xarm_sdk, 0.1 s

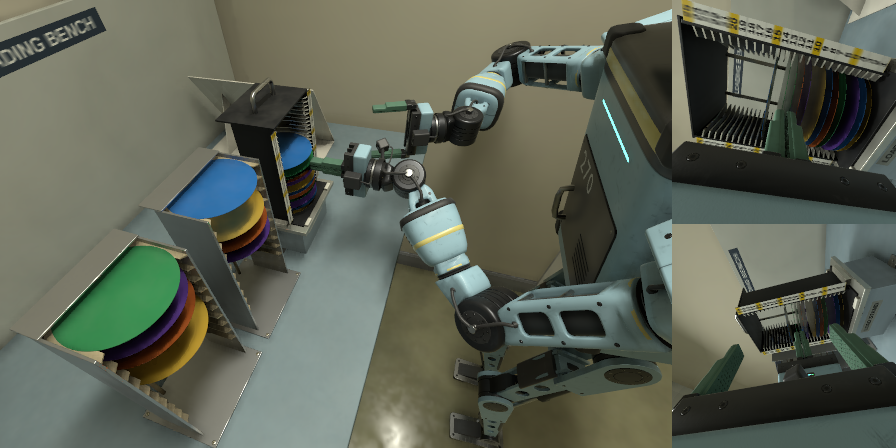R 505 -141 260, 93 37 0, 0 -1 -100, 110. L 614 -22 236, 100 -1 0, 0 0 -100, 2. Base. Camera 361 543 694, 24 -64 -73, -95 -31 -4
right.set_servo_cartesian([504.8, -141.4, 260.2, -90.1, -0.3, -68.3])
right.set_gripper_position(850)
left.set_servo_cartesian([613.9, -22.2, 235.6, -90.1, 0.0, -90.4])
left.set_gripper_position(15)
base.move(0.0, 0.0, 0.0)

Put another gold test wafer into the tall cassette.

right.set_servo_cartesian([504.7, -141.3, 260.0, -90.1, -0.3, -68.3])
left.set_servo_cartesian([615.6, -22.2, 236.1, -90.1, 0.0, -90.4])
left.set_gripper_position(46)
